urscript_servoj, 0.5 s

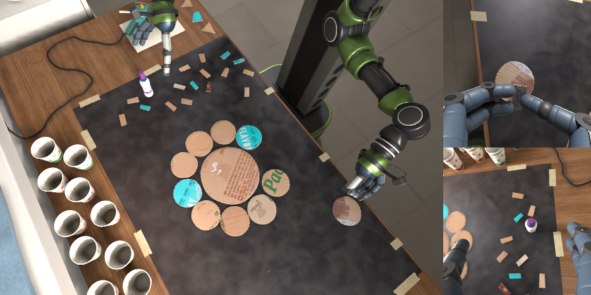R joints -5 8 117 45 -90 96, 576 -82 184, 50 14 -85, 8 -99 -11, 126, tips 0 -75 145, 12 74 146, -12 74 146. L joints 72 -19 121 53 -72 83, 300 542 68, 33 43 -84, 94 -24 25, 6, tips 0 13 128, 12 -11 130, -12 -11 130. Torso joints 578. Camera 724 467 831, -23 -30 -93, -84 55 3
servoj([-0.0958, 0.1345, 2.0446, 0.7854, -1.5732, 1.6713]) # right
rq_move(0) # right
set_thumb([0.000, -0.075, 0.145]) # right
set_index([0.012, 0.074, 0.146]) # right
set_middle([-0.012, 0.074, 0.146]) # right
servoj([1.2564, -0.3332, 2.1205, 0.9311, -1.2514, 1.4468]) # left
rq_move(242) # left
set_thumb([0.000, 0.013, 0.128]) # left
set_index([0.012, -0.011, 0.130]) # left
set_middle([-0.012, -0.011, 0.130]) # left
set_torso([0.578])

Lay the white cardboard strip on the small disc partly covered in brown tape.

servoj([1.2834, -0.3250, 2.1036, 0.9188, -1.2404, 1.4350]) # left
rq_move(244) # left
set_thumb([0.000, 0.012, 0.128]) # left
set_index([0.012, -0.010, 0.130]) # left
